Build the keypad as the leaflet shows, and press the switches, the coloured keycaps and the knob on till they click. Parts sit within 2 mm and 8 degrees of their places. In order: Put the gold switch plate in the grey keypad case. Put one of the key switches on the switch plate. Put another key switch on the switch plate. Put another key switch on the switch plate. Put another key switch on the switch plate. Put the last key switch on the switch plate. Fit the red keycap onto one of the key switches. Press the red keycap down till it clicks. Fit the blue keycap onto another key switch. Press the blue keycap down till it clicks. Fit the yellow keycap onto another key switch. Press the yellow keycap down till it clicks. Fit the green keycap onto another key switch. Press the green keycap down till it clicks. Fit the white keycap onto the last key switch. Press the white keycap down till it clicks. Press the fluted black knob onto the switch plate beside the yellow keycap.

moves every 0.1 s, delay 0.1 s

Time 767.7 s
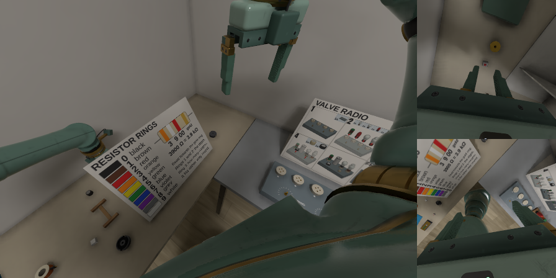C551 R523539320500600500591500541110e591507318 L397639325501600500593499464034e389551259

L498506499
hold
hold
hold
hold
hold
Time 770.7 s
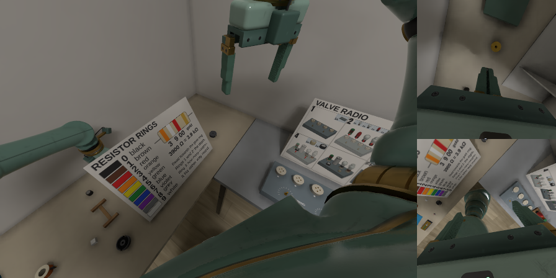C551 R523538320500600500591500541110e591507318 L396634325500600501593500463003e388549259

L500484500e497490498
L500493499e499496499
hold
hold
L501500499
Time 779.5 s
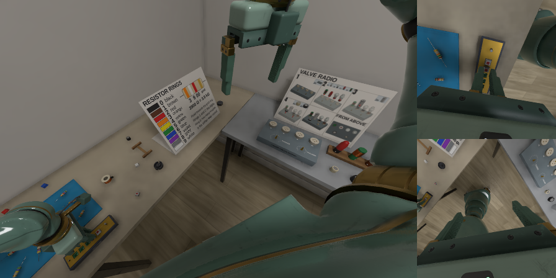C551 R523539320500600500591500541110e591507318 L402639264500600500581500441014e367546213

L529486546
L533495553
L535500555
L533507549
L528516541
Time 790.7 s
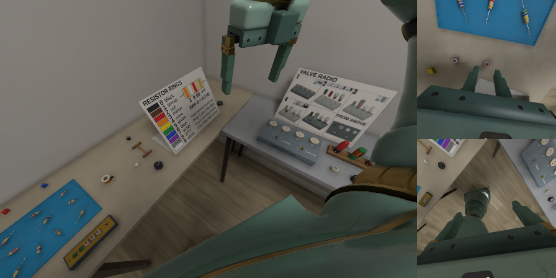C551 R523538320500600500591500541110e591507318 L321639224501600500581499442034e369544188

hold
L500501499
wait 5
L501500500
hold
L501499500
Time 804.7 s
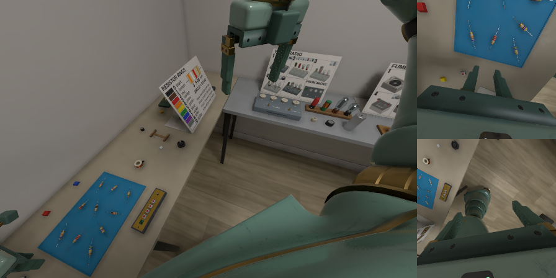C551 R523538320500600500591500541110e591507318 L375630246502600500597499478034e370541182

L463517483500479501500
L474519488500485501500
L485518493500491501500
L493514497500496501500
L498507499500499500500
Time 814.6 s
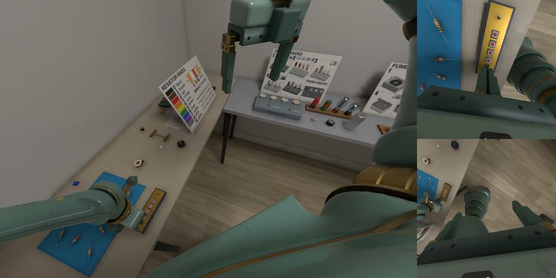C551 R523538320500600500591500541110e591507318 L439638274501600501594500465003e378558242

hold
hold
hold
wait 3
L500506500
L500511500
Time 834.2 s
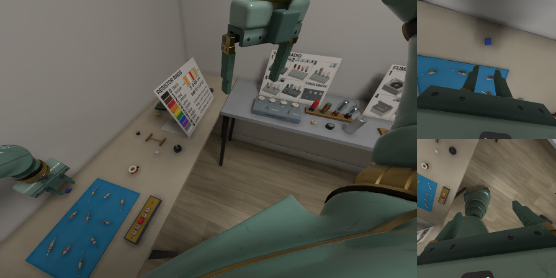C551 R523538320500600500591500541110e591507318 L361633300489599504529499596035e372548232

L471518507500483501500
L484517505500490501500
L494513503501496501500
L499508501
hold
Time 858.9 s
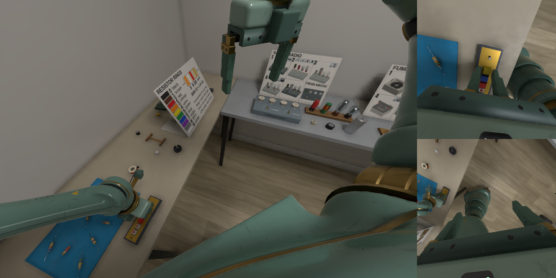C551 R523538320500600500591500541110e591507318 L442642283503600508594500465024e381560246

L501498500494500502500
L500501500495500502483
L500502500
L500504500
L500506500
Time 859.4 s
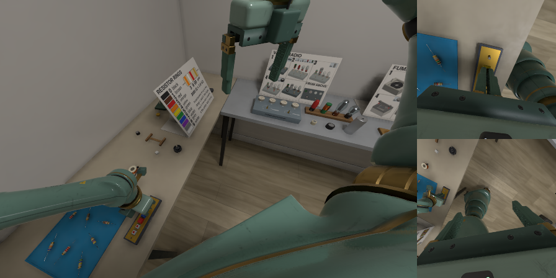C551 R523538320500600500591500541110e591507318 L442642283501600500594500465004e384558250

L500505499
hold
hold
L499497499
L498488498500499500500
L491478493501494500500
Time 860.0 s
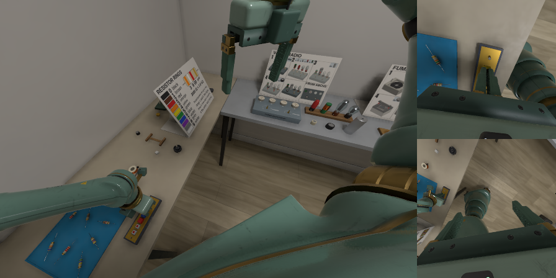C551 R523538320500600500591500541110e591507318 L442642283500600500594500465004e384558250

L482475486501487499530
L469481475501479499500
L458489468501473500500
L453495464501469500500
L452498464501468500500
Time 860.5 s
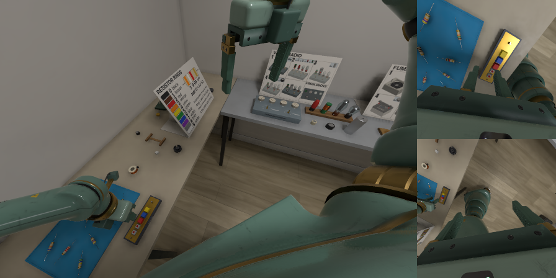C551 R523538320500600499591500541110e591507318 L429632273501600502600499494034e373551234

L451500463501467501500
L450500463501467501500
L450500462501467501500
L450499463501468501500
L451499463501468501500
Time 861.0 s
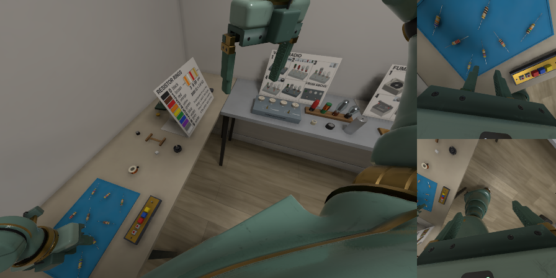C551 R523538320500600499591500541110e591507318 L402632254498600505585499552034e367546197

L451499462500468502500
L451499462500467502500
L451499462500467502500
L452500461500468502500e517493466
L452500460500468502500e516496471
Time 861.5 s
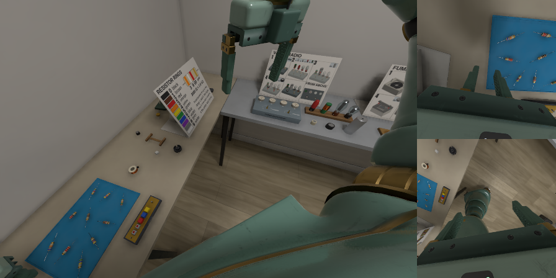C551 R523538320500600500591500541110e591507318 L375631233493600504539499592034e375539170

L453500459500468502500e515496477
L454500459500468502500e512496482
L455500458500468502500
L456499458500467502500
L458500456499467502500
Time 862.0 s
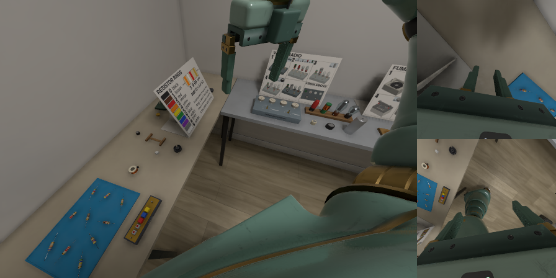C551 R523538320500600500591500541110e591507318 L349631211490599499480499598034e382537158

L459499456499468501500e502500498
L460499454499468501500e500504500
L462501452499468501500
L466504453499470501500
L471508457500472500500
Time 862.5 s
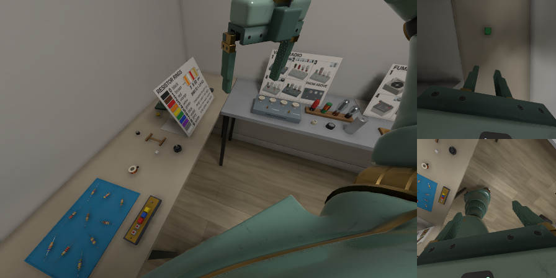C551 R523538319500600500591500541110e591507318 L328631186492599492427500568034e383537158

L477514465500477500500
L484518474499484501500
L491517484499491501500
L496513492
L498507497500499501500
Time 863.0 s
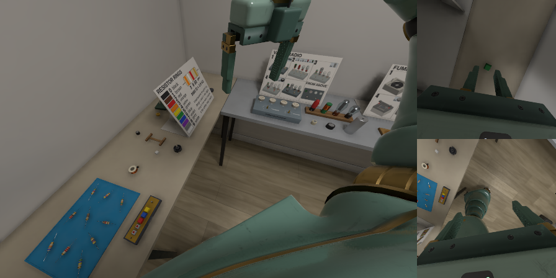C551 R523538320500600500591500541110e591507318 L317638169496599489407500536034e377540167

hold
hold
hold
hold
L500503501500504500500
L500506502500508500500e495500509
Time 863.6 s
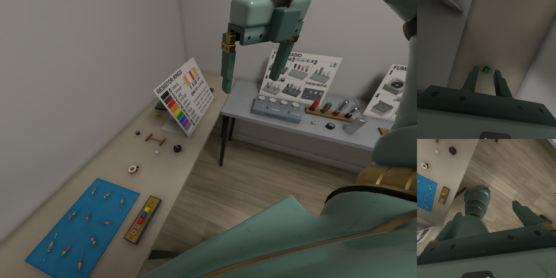C551 R523538320500600500591500541110e591507318 L316640168495599489406499535034e376541169

L499509504500513500500
L498512505499516500488
L499514504500513500500
L499513502500507500500e495508513
L499512500500503500500e496509511
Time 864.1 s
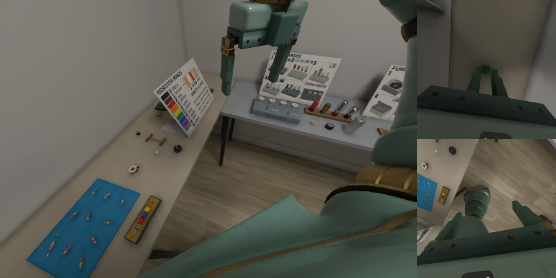C551 R523539320500600500591500541110e591508318 L315647171493599490416499555022e373544176

L499510500e497509510
L500506500
hold
hold
hold
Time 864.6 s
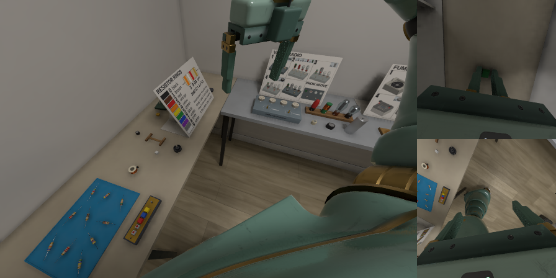C551 R523538319500600500591500541110e591507318 L315650170492599490418499557022e371545179

L501501500500500500492
hold
hold
hold
L501497499500500500496
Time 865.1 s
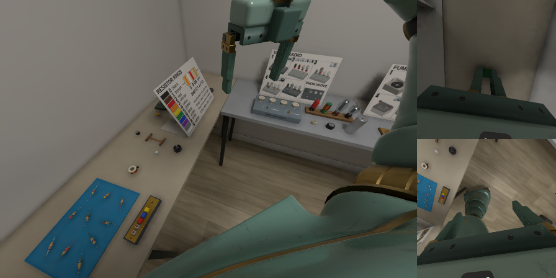C551 R523538320500600500591500541110e591507318 L315650170492599490418499557017e371545179

L501490499
L501478500e507486481
Re501497499 L501465501e510480475
L501459500
L499457499
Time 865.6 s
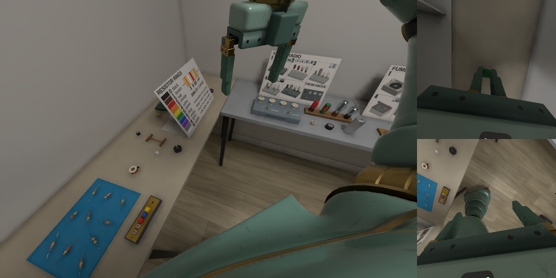C551 R523539320500600500591500541110e591507318 L315640171492599490418499557017e374541172

L499465500
L500477499500500499500
L501487500
L501494500
hold
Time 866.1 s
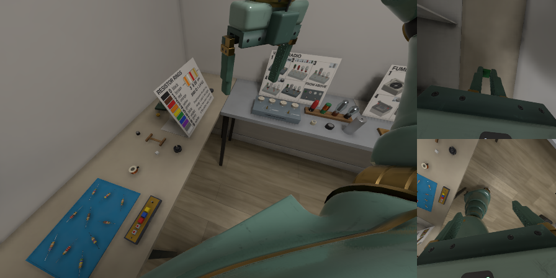C551 R523539320500600500591500541110e591507318 L315626171492599490418499557017e379534163

hold
hold
B502498500
B505494500
B508489500
B512484500
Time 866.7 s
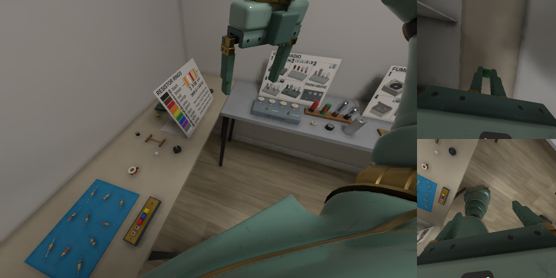C551 R523538320500600500591500541110e591507318 L315627171493599490418500557017e379534162

B515480500
B518476500
B521473500
B524469500
B527466500
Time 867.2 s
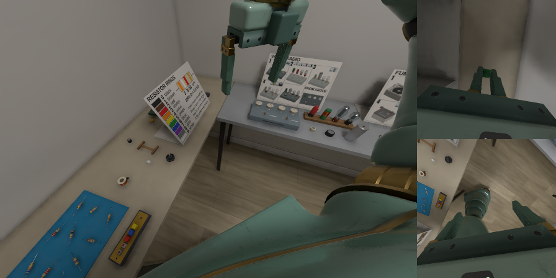C551 R523539320500600500591500541110e590507316 L315626171493599490418499557017e379534161

B529463500
B531460499
B532458499
B533457500
B534455500
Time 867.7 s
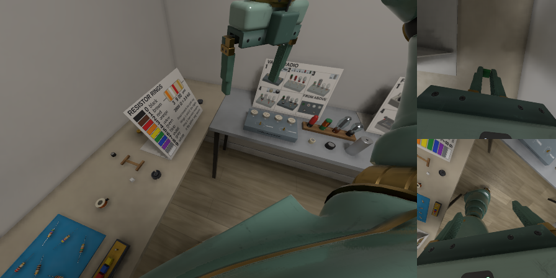C551 R523539320500600500591500541110e590507315 L315626171493599490418500557017e378534160

B535455500
B535455500
B535455500
B534456500
B533457500
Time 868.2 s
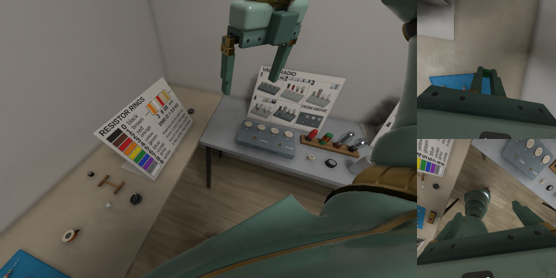C551 R523539320500600500591500541110e590507315 L315626171493599490418499557017e378534160

B532459499
B530461499
B528464500
B526466500
B524470500
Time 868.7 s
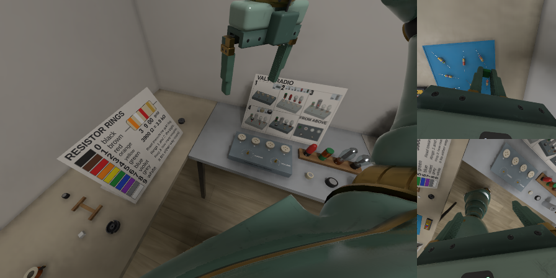C551 R523539320500600500591500541110e590507316 L315626171493599490418499557017e378534160

B521474500
B517477500
B514481500
B511486500
B507491500
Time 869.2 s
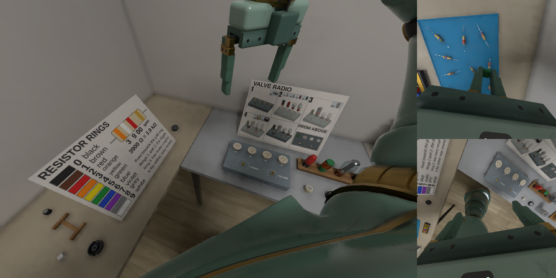C551 R523539320500600499591500541110e590507317 L315626171493599490418499557017e379534161

B504495500
hold
hold
hold
hold
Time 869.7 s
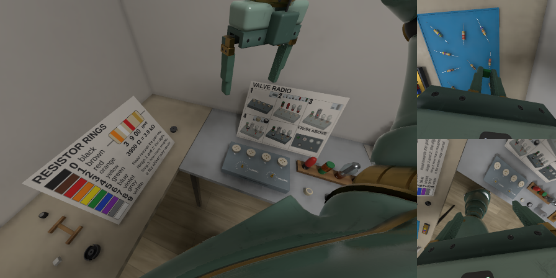C551 R523539320500600500591500541110e591507318 L315626171493599490418499557017e379534162

L501500500
L508500499500499500500
L517501496500498500500
L531503492500496500500
L545505490500495500500
L554505489500494500500
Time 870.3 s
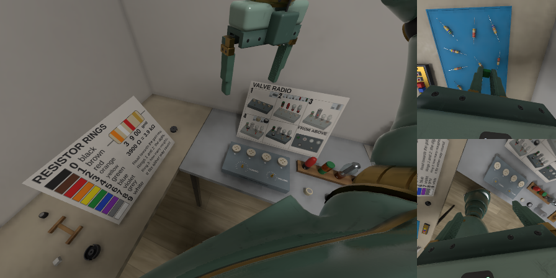C551 R523539320500600500591500541110e591507318 L325628169493599490416499554017e383531158

L558506488500493499500e525480478
L560506488501493499500
L560505488501493499500
L560505487500493499500e522482487
L558507488500493499500e522488487
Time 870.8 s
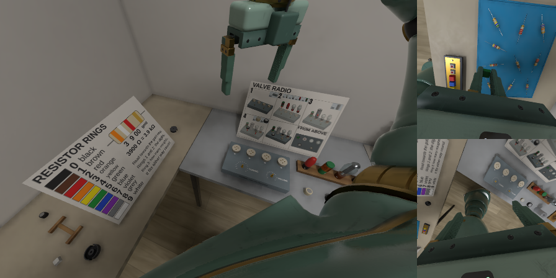C551 R523539320500600500591500541110e591507318 L356631162494599489410499543017e396519147

L551511490500494499500e517496489
L540514492500496499500
L525514495500497500500
L512512497
L505507499
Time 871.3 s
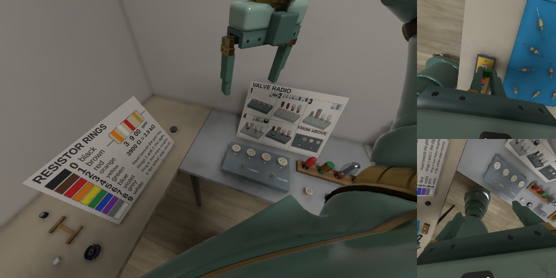C551 R523539320500600500591500541110e591507318 L377637158495599489406499535017e404518142

hold
L500500500
hold
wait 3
L499505499
L498510499
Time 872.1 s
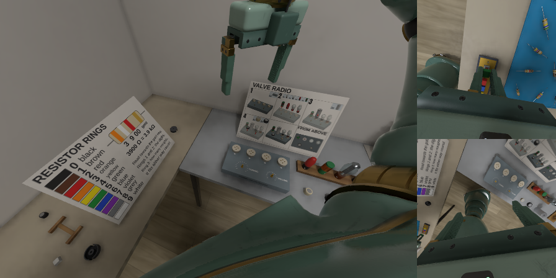C551 R523539320500600500591500541110e591507318 L378639158495599488406499535017e403519142

L498512499
L499510500
L500506500
L501503500
hold
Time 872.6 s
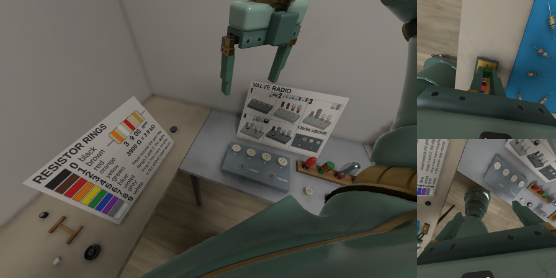C551 R523539320500600500591500541110e591507318 L377644157495599488406499535017e401523142

L500501500
L500501499
L500502499
hold
L500502500
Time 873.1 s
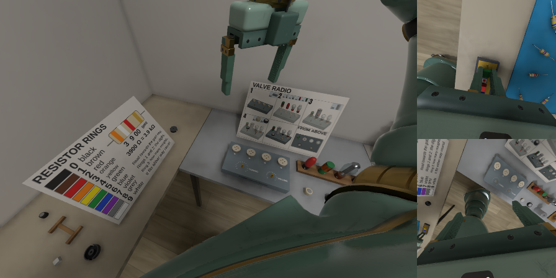C551 R523539320500600500591500541110e591507318 L377645157495599489406499535017e400524142

hold
hold
hold
L500500499500500500515
L500500499500500500507
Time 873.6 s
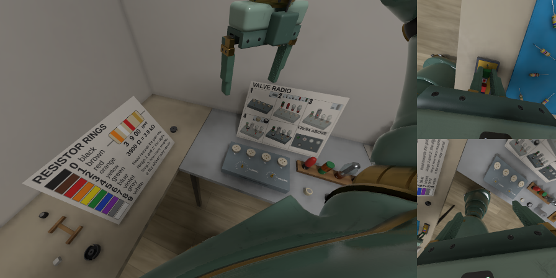C551 R523539320500600500591500541110e591507318 L377645157495599489406499535020e400525142

L500499500
L501496502501500499500
L501492503503500499500
L501492502505500498500
L501493500505500498500
